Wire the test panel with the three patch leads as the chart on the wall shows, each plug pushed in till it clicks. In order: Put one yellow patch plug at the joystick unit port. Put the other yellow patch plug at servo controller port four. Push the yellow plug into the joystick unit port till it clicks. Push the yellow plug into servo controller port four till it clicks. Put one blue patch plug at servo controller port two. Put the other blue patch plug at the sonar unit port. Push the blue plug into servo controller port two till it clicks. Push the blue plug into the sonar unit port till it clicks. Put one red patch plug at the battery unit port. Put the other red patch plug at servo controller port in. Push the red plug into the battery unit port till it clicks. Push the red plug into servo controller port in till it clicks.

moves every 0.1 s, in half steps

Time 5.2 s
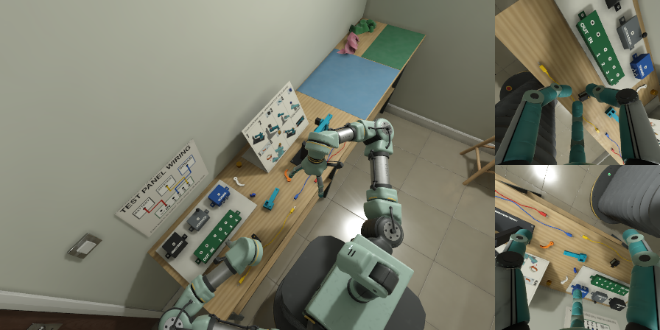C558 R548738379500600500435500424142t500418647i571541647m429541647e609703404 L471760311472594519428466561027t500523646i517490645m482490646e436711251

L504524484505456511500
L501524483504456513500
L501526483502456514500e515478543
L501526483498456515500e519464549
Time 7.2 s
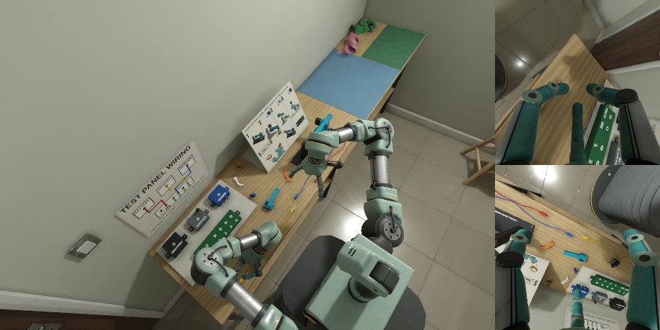C558 R548738379500600500435500424142t500418647i571541647m429541647e609703404 L470787297444566450446425461032t500524646i520488647m479488647e454711290

L500528485498460515500
L500524487500466513500
L499518490499474511500
L500510492
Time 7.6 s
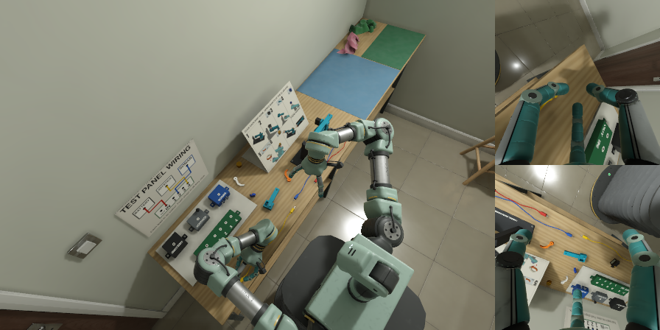C558 R548738379500600500435500424142t500418647i571541647m429541647e609703404 L470791295451562438461421452032t500524646i520488647m479488647e454718291

hold
L501498496500498500500
L501498498
hold
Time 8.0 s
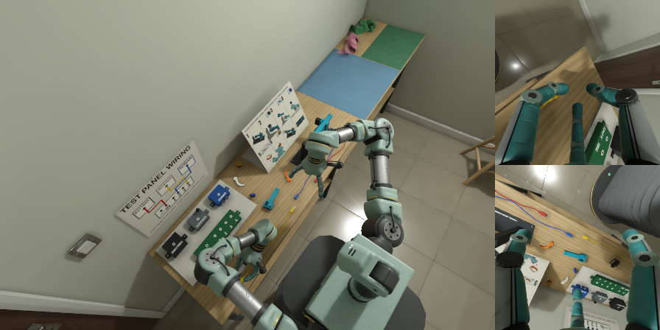C558 R549738379500600500435500424142t500418647i571541647m429541647e609703404 L470791295451561438463421452032t500524646i520488647m479488647e454719291

Lt500497500i497502500m504502500
L501504498501500502500t500497499i495503498m505503498
L501512498499500502500t500488495i484509492m516509492
L501522498495500506500t500498500i497502499m503502499
L501530498494500506500t500491496i489507494m511507494
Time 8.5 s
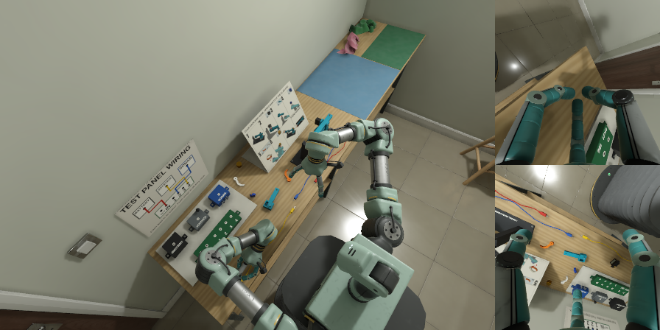C558 R548738379500600500435500424142t500418647i571541647m429541647e609703404 L470794295451560437464420453011t500516644i510494642m489494642e455721292

L501536498492502507500t500504503i507496504m494496504
L501536498492500507500t500497499i497502499m503502499
L499530498494500506500t500505503i508495504m492495504
L499524498495500504500i506497503m494497503
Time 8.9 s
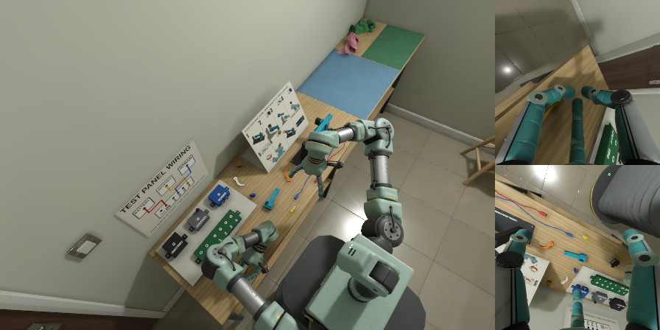C558 R548738380500600500435500424142t500418647i571541647m429541647e609703404 L470799295448555434467416457011t500515644i511494643m489494643e459726296

Lt500504502
hold
hold
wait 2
L499498496
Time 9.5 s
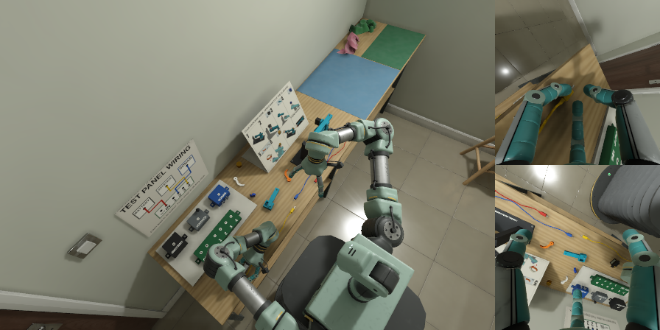C558 R548738379500600500435500424142t500418647i571541647m429541647e609703404 L470802295448553433468415458023t500520646i517491647m483490647e460728297

L500496494
hold
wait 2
L499500498
L499504496
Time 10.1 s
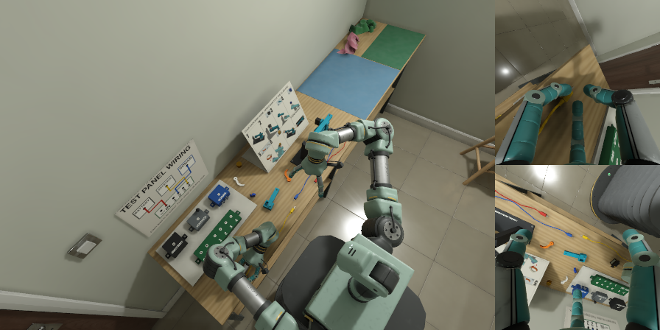C558 R548738379500600500435500424142t500418647i571541647m429541647e609703404 L470802295448553433468415458023t500520646i517491647m483490647e459728296

L499508496
L499510496
L499512498
L499512498
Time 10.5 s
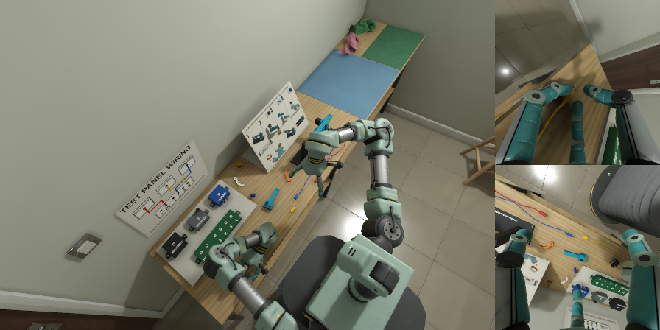C558 R548738379500600500435500424142t500418647i571541647m429541647e609703404 L470804295448553433467415458023t500520646i517491647m483490647e459729296

L499510498
L499508496
hold
hold
